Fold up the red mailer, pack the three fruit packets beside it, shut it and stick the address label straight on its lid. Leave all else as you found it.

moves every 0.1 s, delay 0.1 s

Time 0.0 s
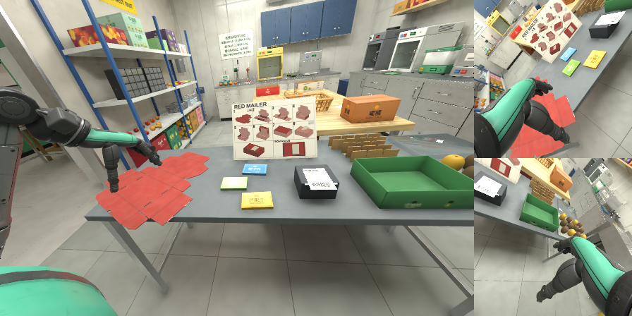C530 R614548259500600500548500588096t515488623i521606624m504606625r487607622l472604602e616531159 L435548330500600500452500412096t515512623i521394624m504394625r487393622l472396602e392567270 E530518

hold
E510503
E536511
E569522
E599532
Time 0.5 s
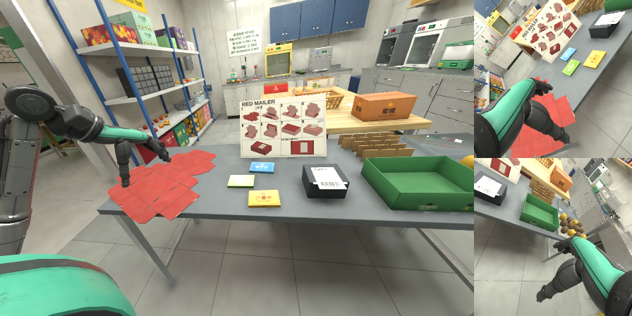C530 R616548251500600500554500584096t515488623i521606624m504606625r487607622l472604602e611531151 L443548335500600500445500416096t515512623i521394624m504394625r487393622l472396602e396567279 E534519

E615537
E611535
E588527
hold
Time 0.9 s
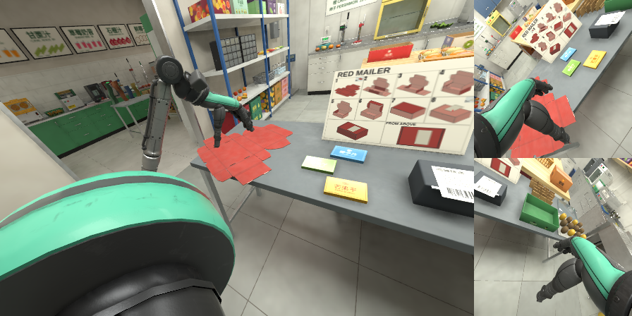C533 R618547206500600500583500555096t515488623i521606624m504606625r487607622l472604602e574530117 L492547352500600500417500445096t515512623i521394624m504394625r487393622l472396602e427566319 E557527

hold
hold
hold
hold
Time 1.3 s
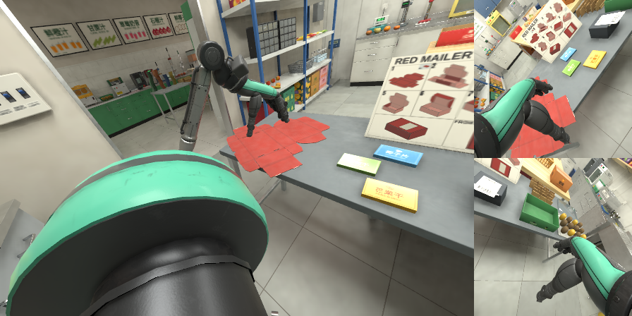C534 R613547186500600500592500539096t515488623i521606624m504606625r487607622l472604602e553529106 L516547353500600500408500461096t515512623i521394624m504394625r487393622l472396602e446566332 E568530

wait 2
R500498500 L500498500
R499491499e498492499 L499491500e507498501
R498482499500500499500e497483499 L498483499500500499500e511493500
R498476500e500481500 L498477499e510486499
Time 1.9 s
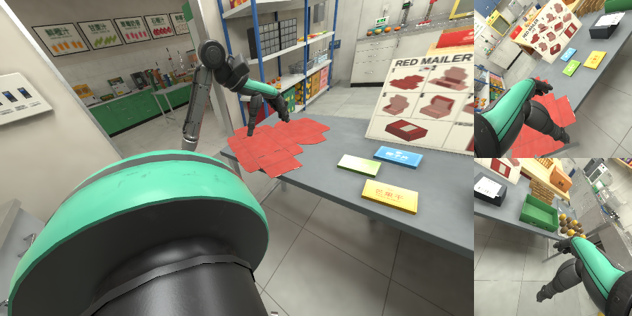C534 R614546186500600500592500539096t515488623i521606624m504606625r487607622l472604602e554531106 L517546353500600500408500461096t515512623i521394624m504394625r487393622l472396602e448567333 E568530

R499479500e503485502 L499479499e508483498
R501484500e504491503 L501483500e507486498
R502494501500500501500e505499503 L503493501500500501500e508494499
R502501501e504503502 Le507500500
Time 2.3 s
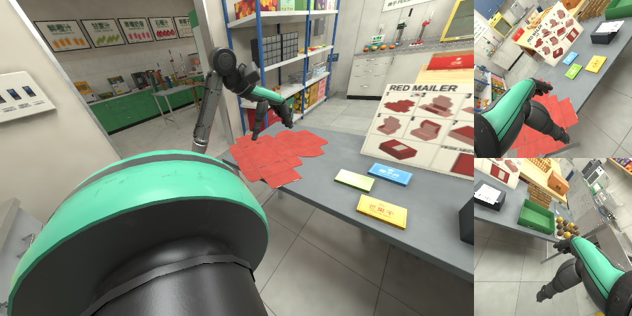C533 R618548188501600500592499539096t515488623i521606624m504606625r487607622l472604602e559534109 L522548355501600500408501461096t515512623i521394624m504394625r487393622l472396602e457571335 E568530

Re502503501
hold
hold
hold
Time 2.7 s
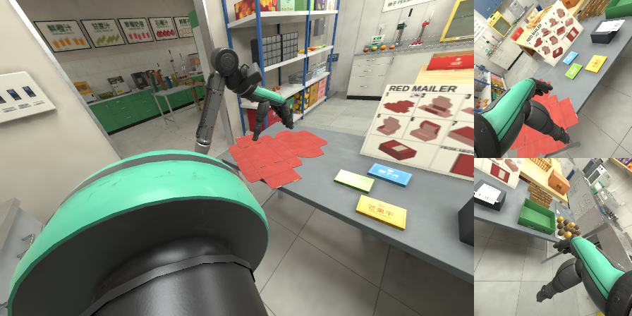C533 R619549188500600500592500539096t515488623i521606624m504606625r487607622l472604602e560536109 L522549355500600500408500461096t515512623i521394624m504394625r487393622l472396602e458572335 E568530

B500502501
B502508504
B504516507
B506524510
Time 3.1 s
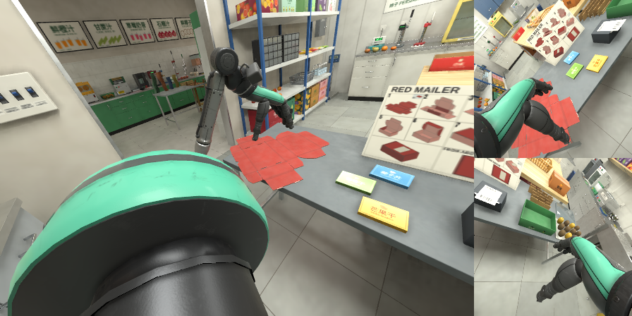C533 R619549188500600501592499539096t515488623i521606624m504606625r487607622l472604602e559536109 L522548355500600500408500461096t515512623i521394624m504394625r487393622l472396602e459572335 E568530

B508532514
B510539518
B512545521
B513551523
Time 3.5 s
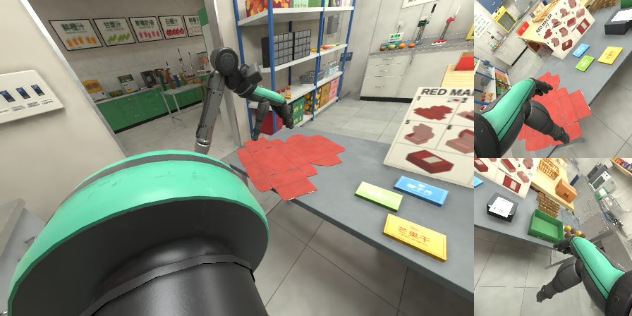C533 R619549188500600500592500539096t515488623i521606624m504606625r487607622l472604602e559536107 L522549355500600500408500461096t515512623i521394624m504394625r487393622l472396602e460572333 E568530

B514557525
B515562528
B515565530
B516568530
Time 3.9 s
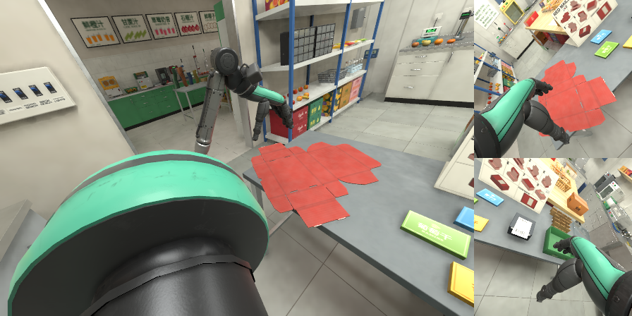C533 R619549188500600500592500539096t515488623i521606624m504606625r487607622l472604602e559536105 L522549355500600500408500461096t515512623i521394624m504394625r487393622l472396602e460572332 E568530

B517570531
B517570532
B516570532
B516569531
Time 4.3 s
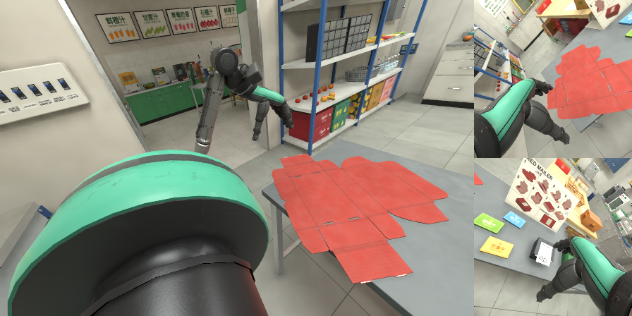C533 R619549188500600500592500539096t515488623i521606624m504606625r487607622l472604602e560536109 L522549355500600500408500461096t515512623i521394624m504394625r487393622l472396602e458572335 E568530

B516567530
B516563528
B515559526
B513554524
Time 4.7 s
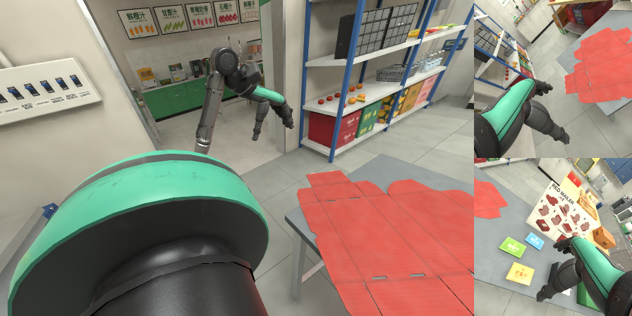C533 R619549188500600500592500539096t515488623i521606624m504606625r487607622l472604602e559536105 L522549355500600500408500461096t515512623i521394624m504394625r487393622l472396602e460572331 E568530

B512549522
B510542519
B509535516
B507528513
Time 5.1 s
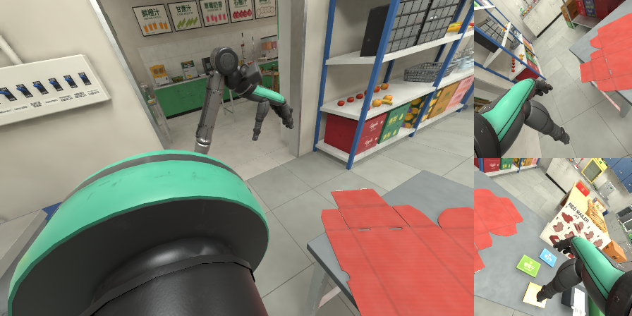C533 R619548188500600500592500539096t515488623i521606624m504606625r487607622l472604602e560535106 L522549355500600500408500461096t515512623i521394624m504394625r487393622l472396602e460572332 E568530

B505520509
B503512505
hold
hold
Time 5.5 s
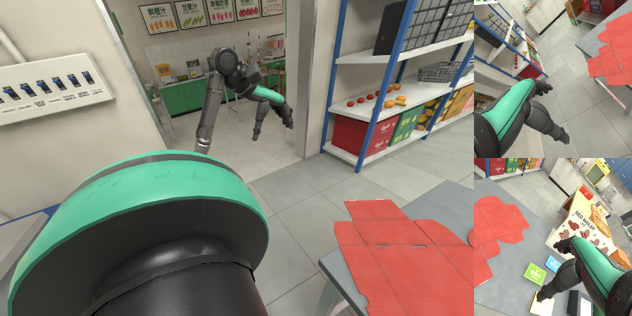C533 R619548188500600500592500539096t515488623i521606624m504606625r487607622l472604602e560536109 L522549355500600500408500461096t515512623i521394624m504394625r487393622l472396602e459572334 E568530

hold
hold
hold
hold
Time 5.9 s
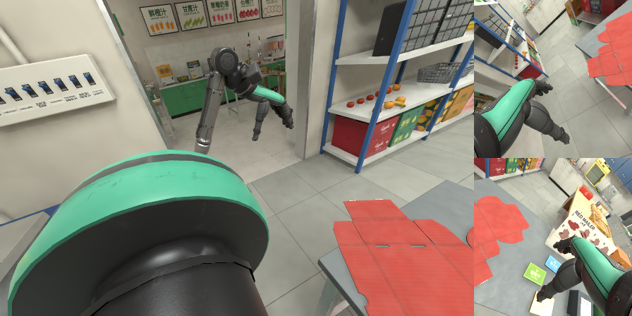C533 R619549188500600500592500539096t515488623i521606624m504606625r487607622l472604602e560536110 L522549355500600500408500461096t515512623i521394624m504394625r487393622l472396602e459572335 E568530

hold
hold
E497501
E480502
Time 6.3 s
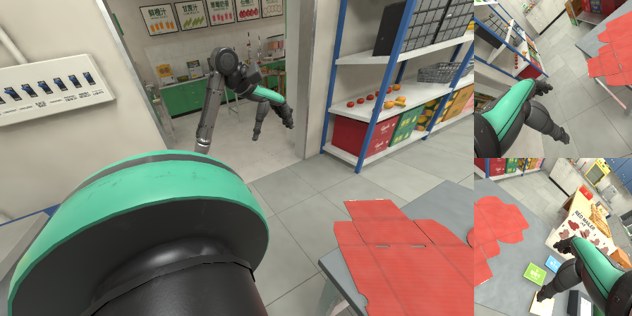C533 R619549188500600500592500539096t515488623i521606624m504606625r487607622l472604602e560536110 L522549355500600500408500461096t515512623i521394624m504394625r487393622l472396602e459572335 E568530

E451505
E417508
E386510
E364512
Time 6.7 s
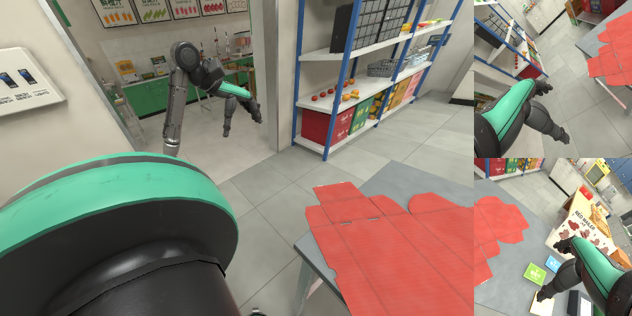C537 R624547215500600500581500558096t515488623i521606624m504606625r487607622l472604602e584534125 L493547356500600500419500442096t515512623i521394624m504394625r487393622l472396602e436570322 E555531

E353513
E354513
E368511
E393509
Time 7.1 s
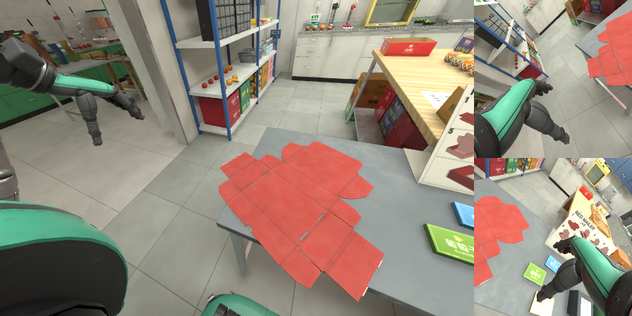C544 R609544286500600500533500594096t515488623i521606624m504606625r487607622l472604602e628531189 L421544327500600500467500406096t515512623i521394624m504394625r487393622l472396602e393567266 E520534

E428506
hold
hold
hold
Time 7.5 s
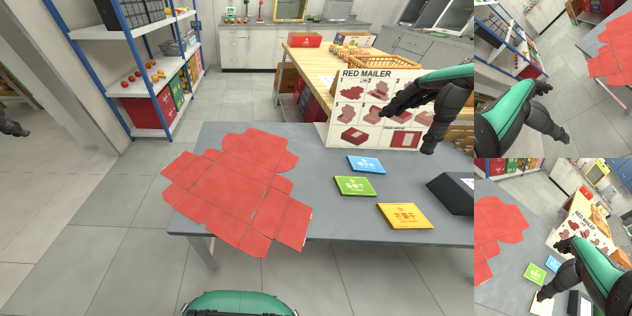C546 R586543315500600500503500600096t515488623i521606624m504606625r487607622l472604602e633530229 L394543297500600500497500400096t515512623i521394624m504394625r487393622l472396602e386566230 E502536

hold
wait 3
R499500500
R497501501500500502500
R492503502500499504500
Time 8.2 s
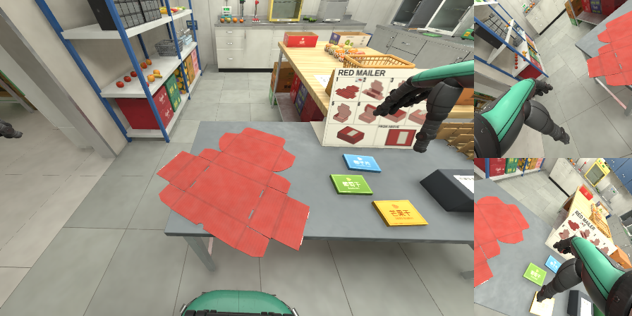C546 R585543316500600500502500600096t515488623i521606624m504606625r487607622l472604602e633530230 L394543296500600500498500400096t515512623i521394624m504394625r487393622l472396602e386566229 E502536

R485506503500498507500
R478508504500497511500
R471509504499497515500
R465509504499497518500e499506505
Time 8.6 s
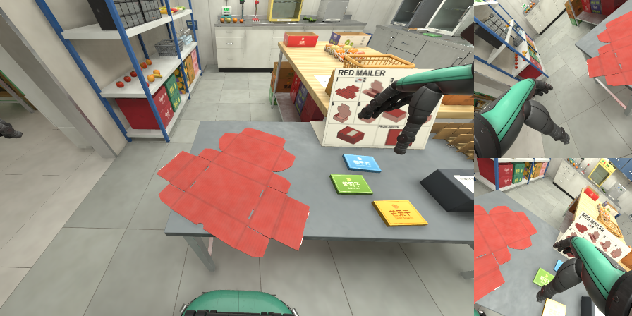C546 R579545317490599500500500600096t515488623i521606624m504606625r487607622l472604602e633531231 L394543296500600500498500400096t515512623i521394624m504394625r487393622l472396602e386566229 E502536

R460509503498497521500e499507505
R455508502497497525500e498508506
R450506500495497529500e499510505
R447501498494499533500e498511505
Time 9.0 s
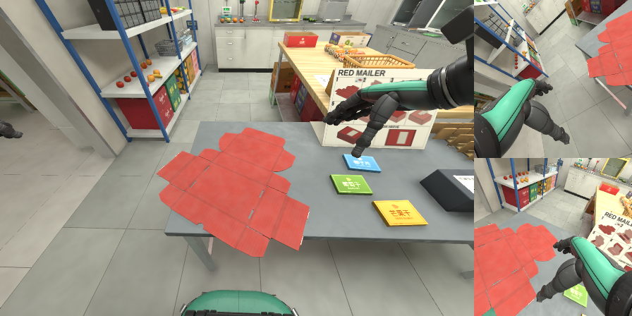C546 R561549318461592496495502600096t515488623i521606624m504606625r487607622l472604602e632536234 L394543296500600500498500400096t515512623i521394624m504394625r487393622l472396602e386566229 E502536

R446496497491500536500e497514507
R447490496488502539500e496515508
R451483497485504542500e496515507
R456477499481505545500e495516508
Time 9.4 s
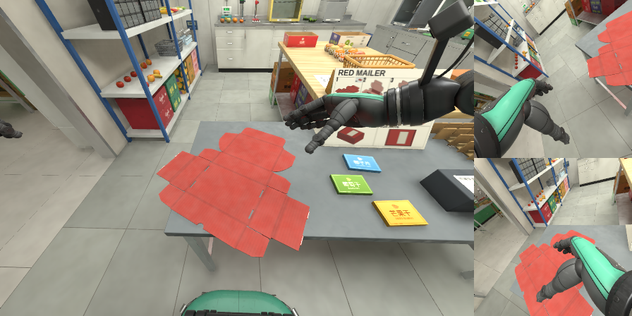C546 R533545316417553484490514598096t515488623i521606624m504606625r487607622l472604602e631541238 L394543296500600500498500400096t515512623i521394624m504394625r487393622l472396602e386566229 E502536

R464470502476507548500e494516508
R475467508471509550500e493517508
R486467515466509551500e493517508
R496473521462510552500e492517509
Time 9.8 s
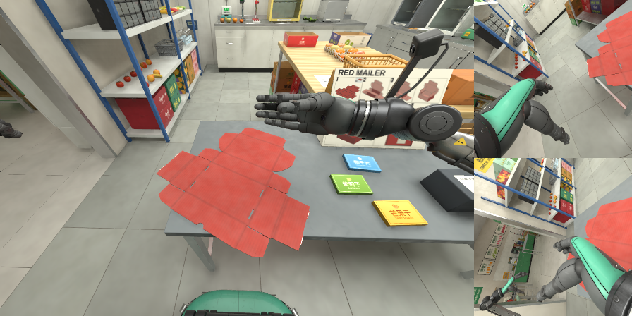C546 R519530318403480488481541589096t515488623i521606624m504606625r487607622l472604602e628549241 L394543296500600500498500400096t515512623i521394624m504394625r487393622l472396602e386566229 E502536

R506482528459511552500
R514493533456511553500
R521503538452510555500
R525512539450508556500e490512512
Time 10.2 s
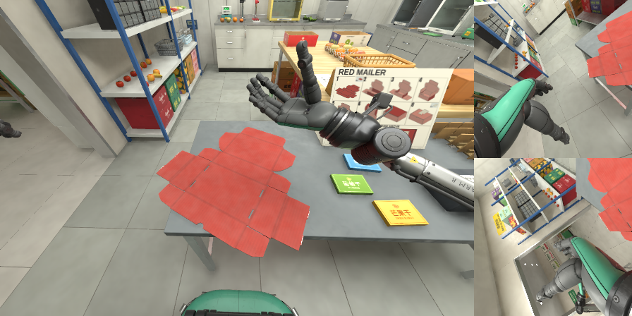C546 R523521330437427526455562564096t515488623i521606624m504606625r487607622l472604602e625555245 L394542296500600500498500400096t515512623i521394624m504394625r487393622l472396602e386566229 E502536

R525518536451507555500e491505514
R522519530455506553500e494497515
R517520523458505551500e495493516
R513521517461506549500e496492516
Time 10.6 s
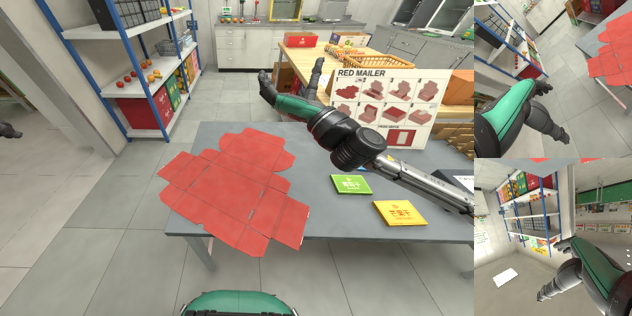C546 R535528348502442581414541531096t515488623i521606624m504606625r487607622l472604602e621558251 L394543296500600500498500400096t515512623i521394624m504394625r487393622l472396602e386566229 E502536

R508524511463507547500e496491515
R504526506464509545500e496489515
R501527500466511543500e495488515
R499527495468514541500e496489514
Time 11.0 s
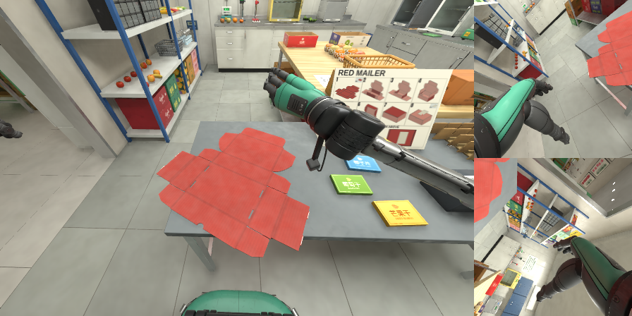C546 R540541354531507595405492531096t515488623i521606624m504606625r487607622l472604602e619554258 L394543296500600500498500400096t515512623i521394624m504394625r487393622l472396602e386566229 E502536

R497525490469515538500e496489513
R496522487471516534500e496488512
R496520484473518530500e496488512
R496517482475519526500e496488511
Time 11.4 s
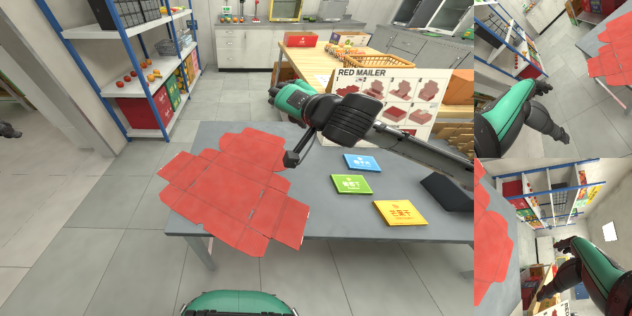C546 R539556348527569567433464565096t515488623i521606624m504606625r487607622l472604602e617549263 L394543296500600500498500400096t515512623i521394624m504394625r487393622l472396602e386566229 E502536

R496515481477519523500e496488509
R496512480479519520500e497489508
R498510480481519517500e496489508
R499508482483518514500e497490507
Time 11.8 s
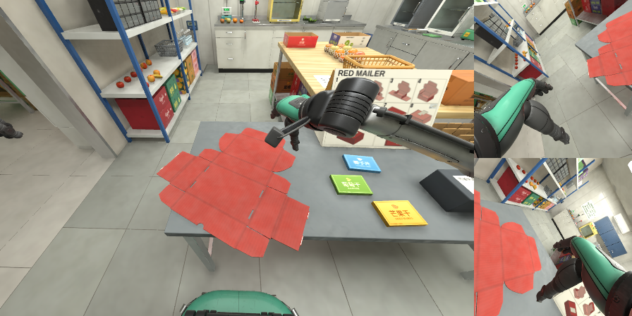C546 R537563338514593533466473590096t515488623i521606624m504606625r487607622l472604602e616544267 L393543296500600500498500400096t515512623i521394624m504394625r487393622l472396602e386566229 E502536

R500506484485516511500e497490506
R500505484487515508500e497492506
R500503486489514506500e497493506
R500502488491512505500e498493504
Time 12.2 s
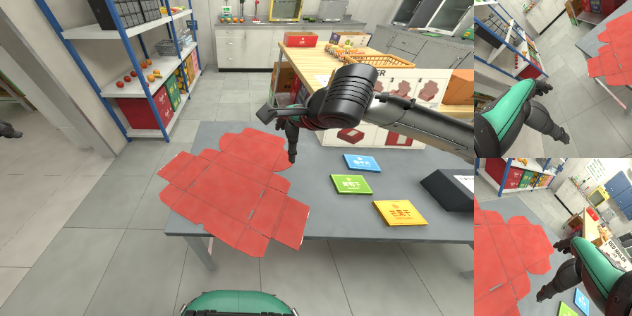C546 R537566330505599511492490599096t515488623i521606624m504606625r487607622l472604602e615540270 L394543296500600500498500400096t515512623i521394624m504394625r487393622l472396602e386566229 E502536

R501501491493509504500e499494502
R501500493495507502500e499496502
R501500495497505501500e499498502
R500500497
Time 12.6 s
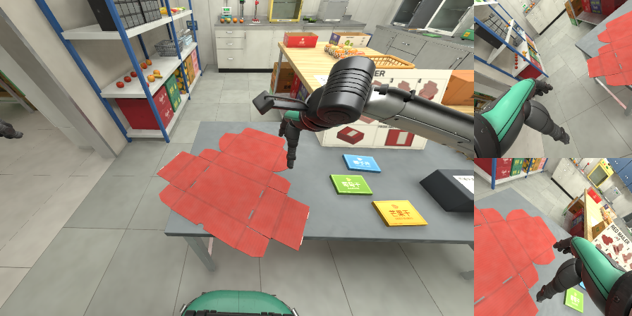C546 R537567327501600501506499600096t515488623i521606624m504606625r487607622l472604602e614538271 L394543296500600500498500400096t515512623i521394624m504394625r487393622l472396602e386566229 E502536

R500500499499501500500
hold
hold
R500505499t500501500i500499500m500499500r500499500l500499500 L517510511500505500500t500499500i500501500m500501500r500501500l500501500e497496490
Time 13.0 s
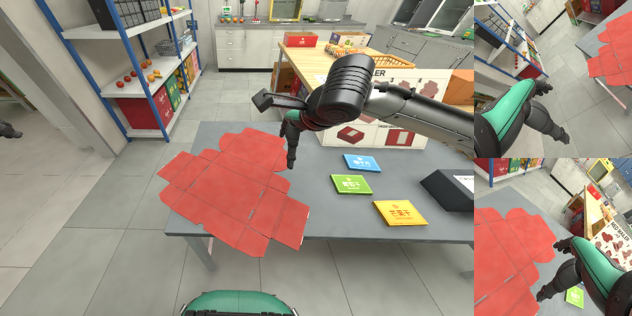C546 R537567326500600500507500600096t515488623i521606624m504606625r487607622l472604602e614538271 L394543296500600500498500400096t515512623i521394624m504394625r487393622l472396602e386566229 E502536

R500510499t500506501i500494501m500493500r500493500l500495503 L534520522500510500500t500494501i500506501m500507500r500507500l500505503e493490482
R501512500t500511501i500489501m500488500r500488500l500492504 L541526526500511500500t500489501i500511501m500512500r500512500l500508504e494490488
R501511500t500515501i500486501m500488500r500488500 L542526526500511500500t500485501i500514501m500512500r500512500
R500511500i500489500m500489500r500489500l500493503 L542526526501512500500i500511500m500511500r500511500l501507503
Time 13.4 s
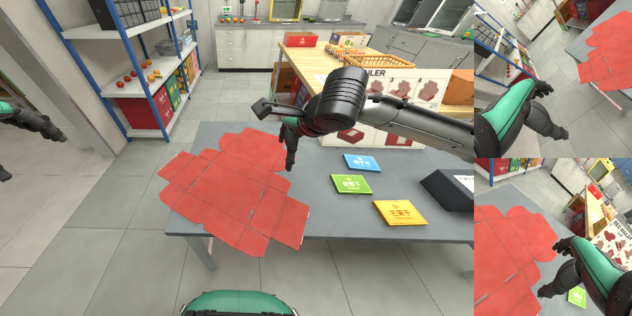C546 R537571326500600500507500600085t515496624i521596625m504597625r488597622l472598605e614539271 L407551305500600499485499401085t515504624i521404625m504403625r488403622l472402606e384562225 E502536

R500512500500499500500t500510501i500495501m500498500r500494500l500494502 L541525526501512499500t500490501i500504501m500502500r500506500l501506502
R500512500t500502500i500500499m500499500r500499500l500495502 L541524526501512499500t500498500i500500499m500501500r500501500l500505502e496488513
R500511500t500505500i500498500m500499500r500499500 L541524527501512499500t500495500i500502500m500501500r500502500e494481517
R500510500t501517499i500491500m500494500 L538522525501511499500t501483499i500510500m500506500e492473516
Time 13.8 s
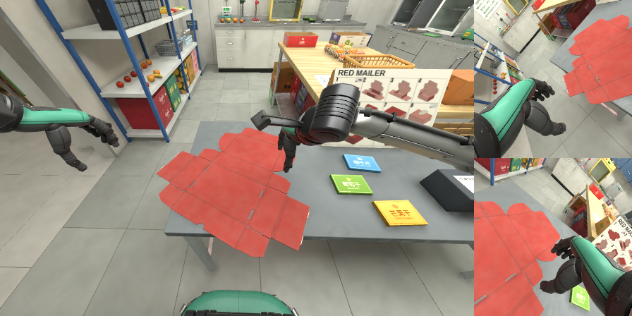C546 R537576326500600500506500600069t515507625i521589625m504592625r488590622l472591608e614541270 L424562316500600499467499405069t515493625i521410626m504408625r488409622l472409608e382557229 E502536

R500510500t500499500i500499500m500499500 L533521522501509499500t500501500i500501500m500501500r500502500e494473517
R500508500501500501500m500499500r500499500 L532520521501508499500m500501500e503496524
R500510499 L535522523501509499500e516526535
R500513500 L540525526502511499500
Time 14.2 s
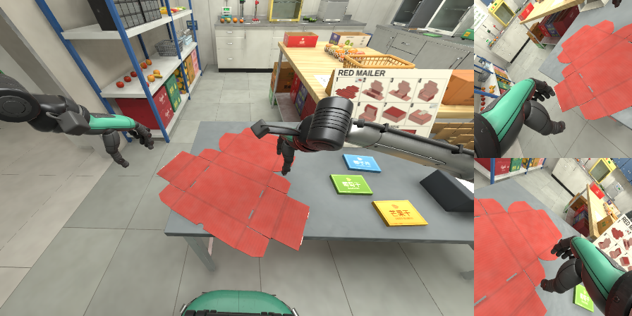C546 R537580326500600500506500600063t515510625i521586625m504589625r488589622l472591609e615543269 L437570324499600499456499410063t515490625i521414626m504411625r488411622l472409609e380548237 E502536

R500520500 L540531526502510500500
R501525500 L537535524501509500500
R501527499 L536537523501508500500
R500527499 L536537523501508500500
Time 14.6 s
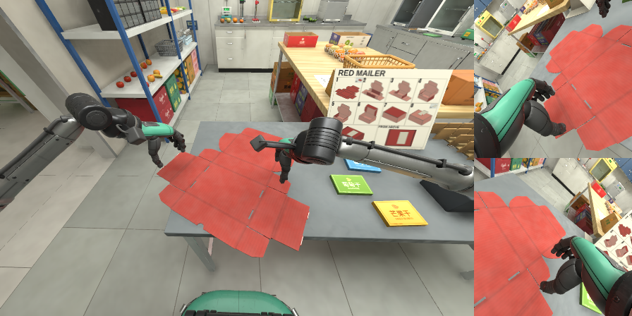C546 R537589326500600501506499600067t515506625i521588625m504589625r488589622l472591609e615546267 L454585336500600499443499418067t515494625i521412625m504411625r488411622l472409609e391563252 E502536

R500526499 L536537523501508500500
R500527499e499507498 L531537520501506500500
R500529500e499507499 L517535511501503500500
R500527500 L505529503
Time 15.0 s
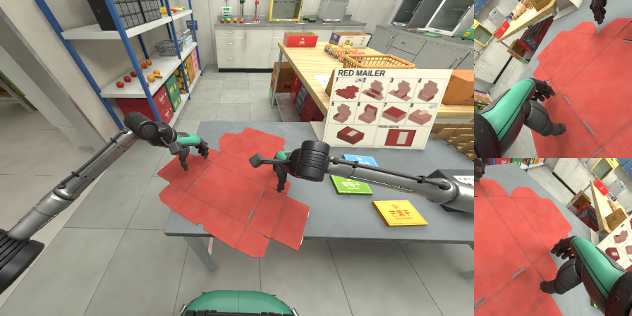C546 R537600326500600500506500600067t515506625i521588625m504589625r488589622l472591609e615550266 L467599344500600499435499424067t515494625i521412625m504411625r488411622l472409609e402572261 E502536

R499519499 L500520500
R500510500 L499510500
R500505500 L500504500
L499503500500500500500
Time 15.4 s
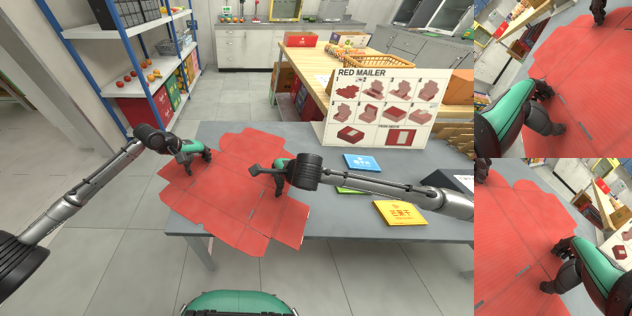C546 R537608326500600501506499600067t515506625i521588625m504588625r488589622l472591609e614552266 L468608345500600500435500424067t515494625i521412625m504412625r488411622l472409609e404574260 E502536

hold
Lt500501499
Rt499500499
R500502499
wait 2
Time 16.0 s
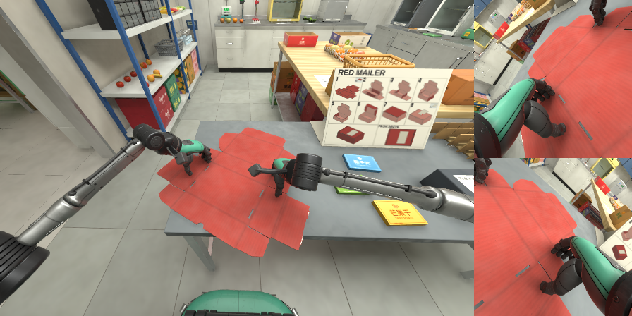C546 R537608326500600501506499600068t515505624i521588625m504588625r488589622l472591609e614552266 L468608345500600501435501424068t515494624i521412625m504412625r488411622l472409609e404575260 E502536

Lm500501501
Lt500501501
Rt500500501m500499501
hold
Lt499501500
R501503501499499500500
R502503503499498500500 L500504498499498500500m499500500
R504503507499496500500t499500500 L500504497499496500500
